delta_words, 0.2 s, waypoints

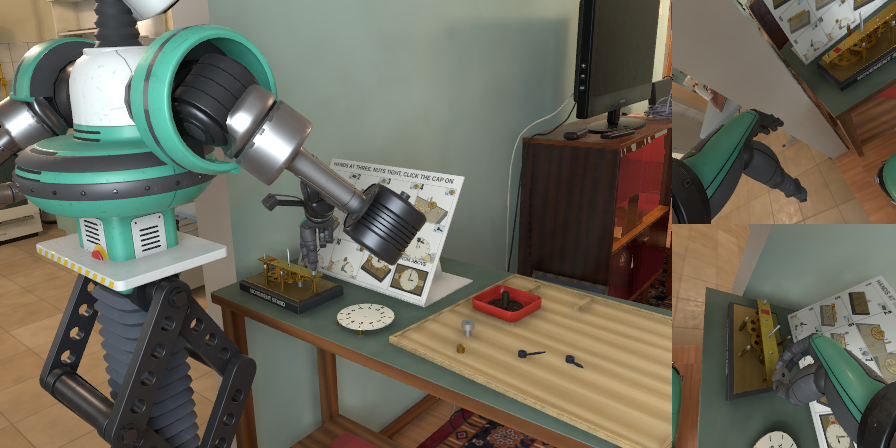R -76 470 1260, 1 100 -1, -18 1 98, 16, tips 15 32 123, 24 61 125, 6 65 125, -10 42 56, -22 41 51. L -455 449 1377, 0 100 0, -68 0 -73, 96, tips 15 12 123, 21 -106 124, 4 -106 125, -13 -107 122, -28 -104 102. Base. Camera 1390, -1 29 96, 100 5 0

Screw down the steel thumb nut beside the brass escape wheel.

R right 1 down 1 away 1 cw 26 close 14t502514496i498492497m500493498r500502499l500500500 L right 0 B500500500
